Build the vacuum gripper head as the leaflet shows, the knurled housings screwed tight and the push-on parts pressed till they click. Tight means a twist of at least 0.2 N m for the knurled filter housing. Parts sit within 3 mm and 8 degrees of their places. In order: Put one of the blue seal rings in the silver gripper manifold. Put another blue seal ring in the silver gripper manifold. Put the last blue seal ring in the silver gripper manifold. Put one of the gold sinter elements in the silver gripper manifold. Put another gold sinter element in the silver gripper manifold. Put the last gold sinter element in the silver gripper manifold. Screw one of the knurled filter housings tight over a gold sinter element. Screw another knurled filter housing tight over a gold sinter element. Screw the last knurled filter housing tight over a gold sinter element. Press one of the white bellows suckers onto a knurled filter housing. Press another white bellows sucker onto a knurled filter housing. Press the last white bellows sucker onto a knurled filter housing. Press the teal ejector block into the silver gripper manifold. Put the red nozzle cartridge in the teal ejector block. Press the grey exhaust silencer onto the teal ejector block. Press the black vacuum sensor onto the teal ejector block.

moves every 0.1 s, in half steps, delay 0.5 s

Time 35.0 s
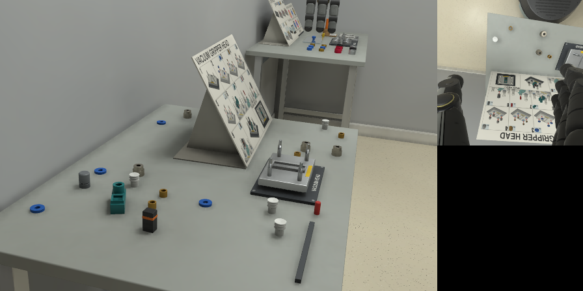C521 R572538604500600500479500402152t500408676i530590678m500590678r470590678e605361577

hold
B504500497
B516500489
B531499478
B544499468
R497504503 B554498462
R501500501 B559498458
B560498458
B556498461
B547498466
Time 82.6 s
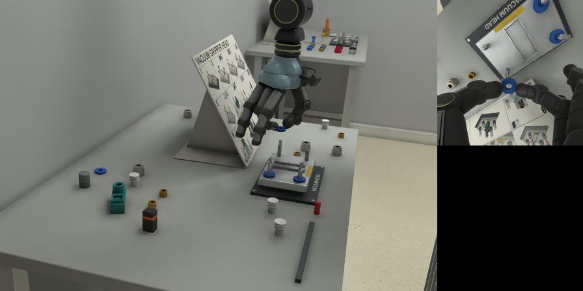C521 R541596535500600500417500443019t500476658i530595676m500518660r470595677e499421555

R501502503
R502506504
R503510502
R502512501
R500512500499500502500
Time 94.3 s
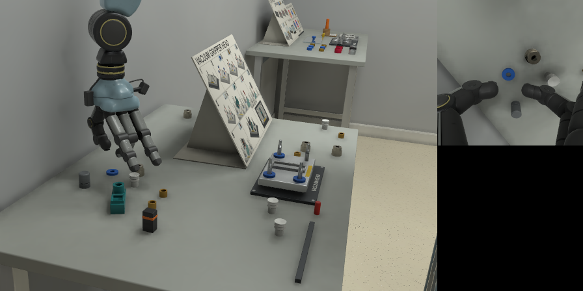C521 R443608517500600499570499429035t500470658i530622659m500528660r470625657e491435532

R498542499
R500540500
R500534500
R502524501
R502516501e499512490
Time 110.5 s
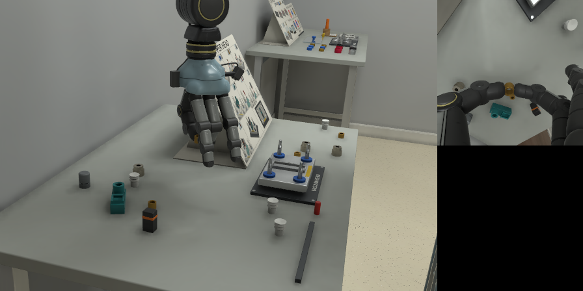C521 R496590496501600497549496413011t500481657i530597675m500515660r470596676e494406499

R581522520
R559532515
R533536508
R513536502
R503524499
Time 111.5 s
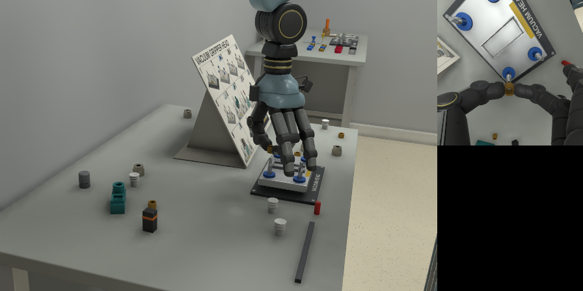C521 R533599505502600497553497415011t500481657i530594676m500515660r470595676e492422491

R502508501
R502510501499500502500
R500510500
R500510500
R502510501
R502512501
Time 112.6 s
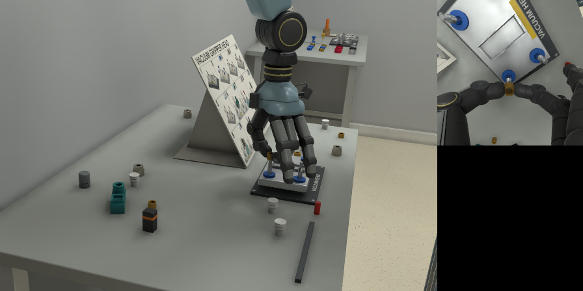C521 R533603505502600497553497415011t500481657i530594676m500515660r470595676e491427491

R500510500
R500510500
R500510500
R500512500
R500512500
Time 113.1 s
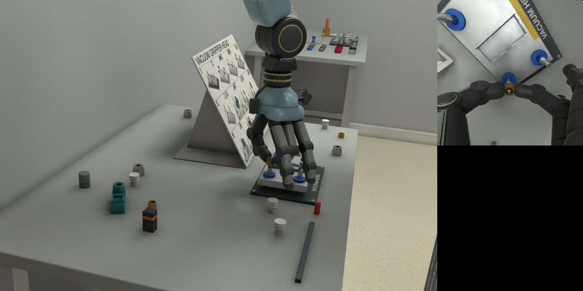C521 R533606505502600497553497415011t500481657i530594676m500515660r470595676e491430491

R500510500
R500510500
R500508500
hold
hold
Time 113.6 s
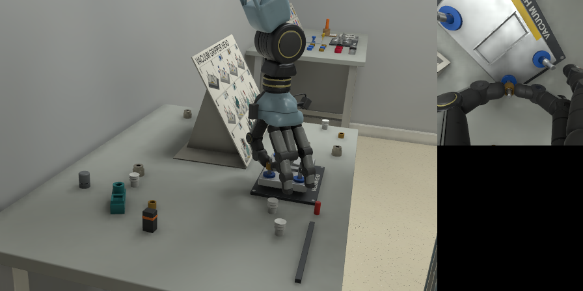C521 R533609505502600497553497415011t500481657i530594676m500515660r470595676e491433490

hold
Rt500503499m500495498
R500498500t500500499m500499500
Rt500499500m500501500
hold
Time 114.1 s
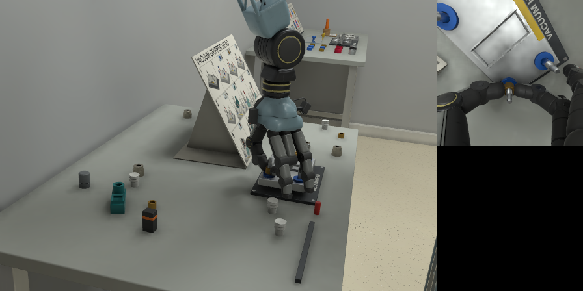C521 R533611505502600497553497415011t500481657i530594676m500515660r470595676e491435490

R502498501t500499500m500501499
R502496501t500499500
R500486500t500495500i500502499m500505499r500502499e499484509
R500474500t500491501i500515492m500509500r500516492
R499458502t500494500i500517491m500507500r500520488
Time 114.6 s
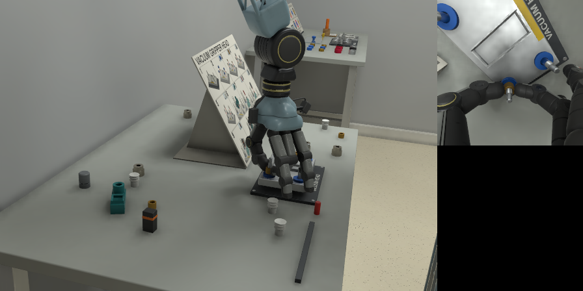C521 R533611505502600497553497415013t500479657i530594676m500516660r470595676e491435490

R496446499500502500500t500498500i500516490r500520487
R474444488500514500500i500515490r500511491
R447452475500528500500i500513491r500510492
R420468464500542500500i500509493r500509492
R407484460499552497500i500504496r500508493
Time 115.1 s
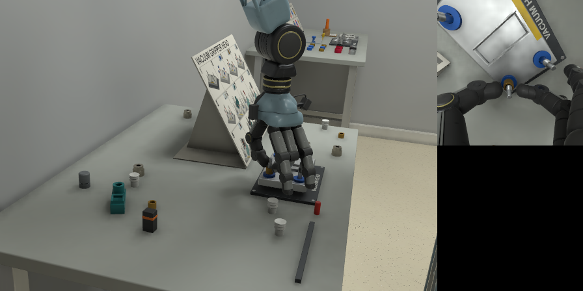C521 R533608505501600497553497415023t500475658i530598674m500521659r470600674e491432491

R402494457499556497500i500503497r500505496
R398498455498554499500i500504496r500504496
R398500455499554502500i500503497r500502498
R398500455500554500500i500505496
R400500456500554500500i500503497
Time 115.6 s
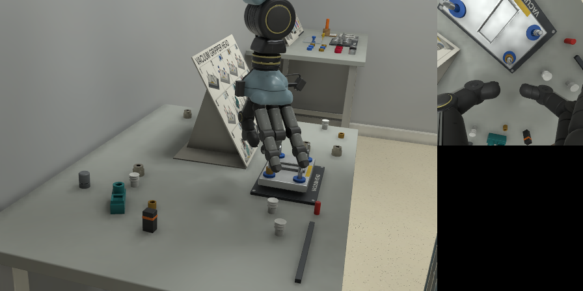C521 R523596501500600497537497407029t500473657i530622660m500525660r470620661e493415494

R400502456499554502500i500503497
R404512456499552502500
R411524461500548500500
R432540469500536500500
R456550480499524502500
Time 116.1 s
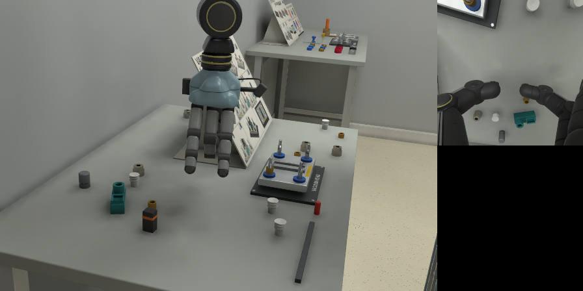C521 R497595489500600497488497401029t500473657i530622660m500525660r470625657e494410495

R478550490499512502500
R492540497
R500524500
hold
R502500501
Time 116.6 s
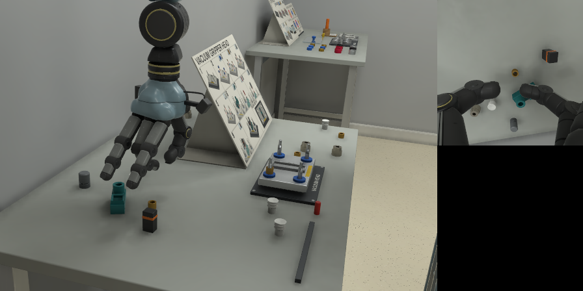C521 R475599479499600497448497414029t500473657i530624657m500525660r470625657e494417486

hold
R500502500
R498512499
R499524497
R499534497
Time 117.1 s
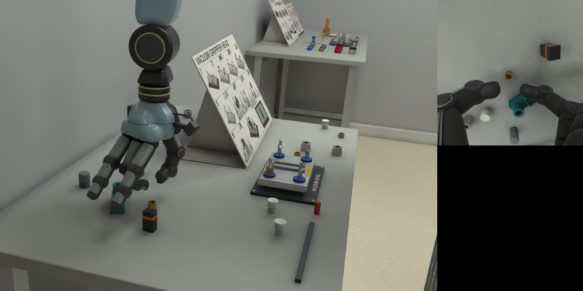C521 R471608477499600497442497419029t500473657i530624657m500525660r470625657e493426484

R498540499
R500540500
R502532501
R500524500
R500516500
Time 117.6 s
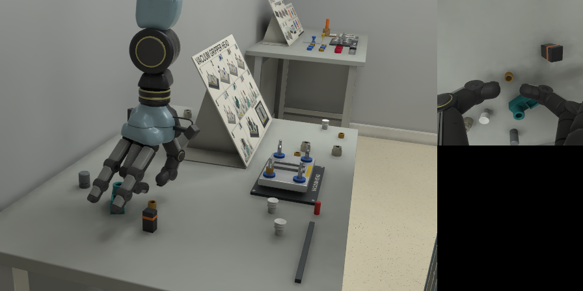C521 R471611477499600497442497419029t500473657i530624657m500525660r470625657e492428484

hold
hold
hold
hold
R499502502t500502500m500499500
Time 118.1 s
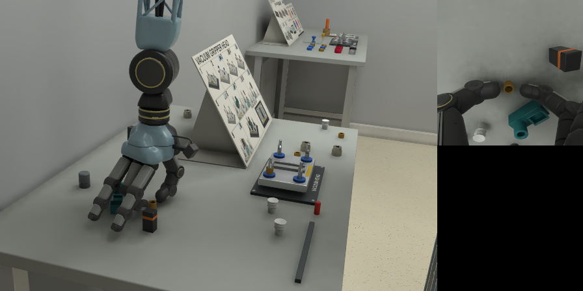C521 R470620477499600497442497419029t500473657i530624657m500525660r470625657e492437484

R498504503t500505500m500495500
Rt500508500m500492500
Rt500501500m500499499
Rt500505498i500496504m500491496r500495504
Rt500510495i500493506m500483491r500493506
Rt500514492i500493506m500477487r500493506
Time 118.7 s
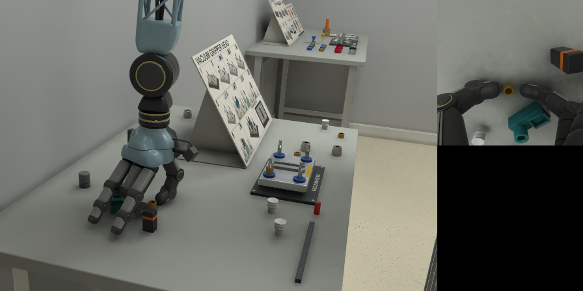C521 R470621477498600497442496419028t500473657i530624657m500525660r470625657e492438484

Rt500513493i500492506m500481489r500492506
R500496500t500514493i500492506m500480489r500492506
R500492500i500492506m500479489r500492506
R502484501t500514493i500492505r500492505
R502472501502500501500i500492505m500478488r500492505
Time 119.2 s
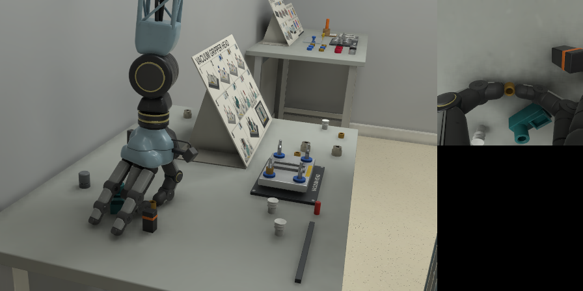C521 R470621477498600497442497419012t500480656i530622660m500515657r470621660e492439484

R502456501i500493504m500479488r500492505
R504442501t500513494i500492504m500480489r500492505
R509426504t500512494m500481490r500493504
R519416508t500511494i500494503m500482490r500496502
R539414514t500510495i500494503m500483491
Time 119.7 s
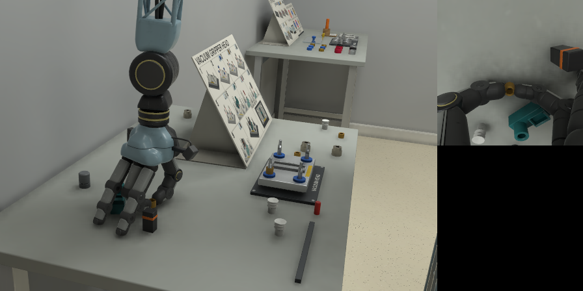C521 R470620477498600497442496419011t500481656i530610669m500515658r470610669e492437485

R558420517m500484491r500498500
R578442523
R592466527m500484492r500497501
R603486529t500509496e497484544
R604496530m500485492r500498501
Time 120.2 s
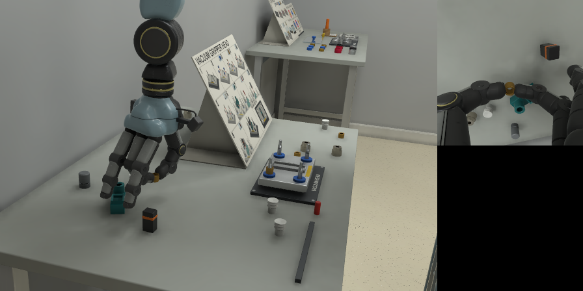C521 R472604478497600497442496419011t500482656i530599674m500516658r470599675e493420485

R606502532
R606502532
R604500530
R603500532
R603502532499500497500
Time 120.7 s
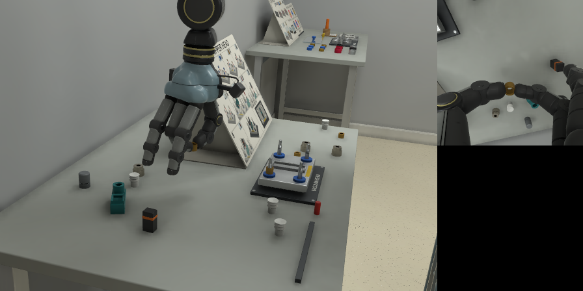C521 R493590484497600497442496419011t500481657i530595676m500516659r470596676e495406492

R603504532
R600504530
R597510528e490560544
R581520522
R561532516
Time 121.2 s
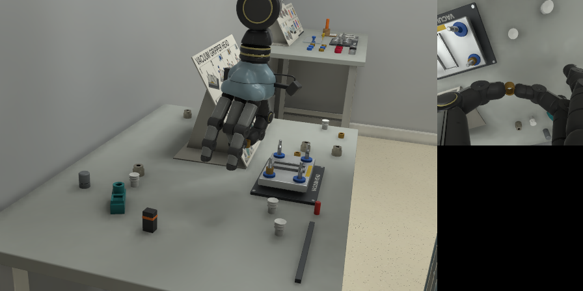C521 R520590492497600498442496419011t500481657i530595676m500516659r470595676e493410505

R532536509
R512536503
R503522502
hold
R500500500
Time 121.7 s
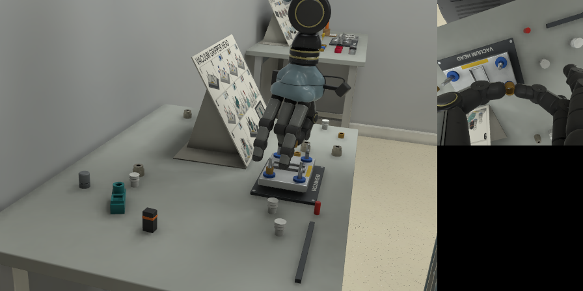C521 R545593499498600497442497419011t500481657i530595676m500516659r470595676e490424516

hold
hold
R500504500
R501506498
R501510498
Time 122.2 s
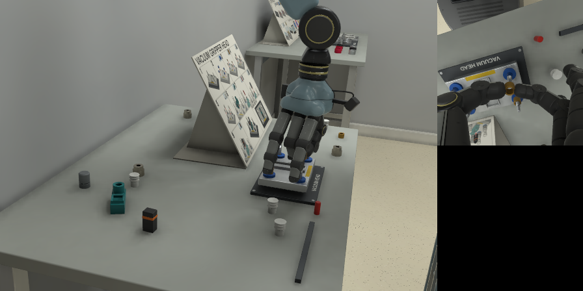C521 R549600500498600497442497419011t500481657i530595676m500516659r470595676e489433517

R500510500
R500512500
R500510500499500502500
R500510500
R499510502
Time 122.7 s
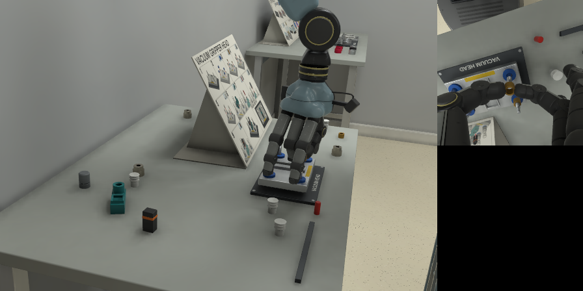C521 R549601500499600497442497419011t500481657i530595676m500516659r470595676e489434517

R499512502
R502512501
R502510501
R500510500
R500512500
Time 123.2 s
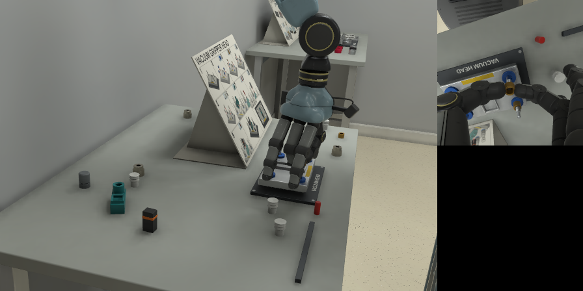C521 R549603500498600497442496419011t500481657i530595676m500516659r470595676e489437517

R500512500
R500510500
R500510500
R500512500
R500512500
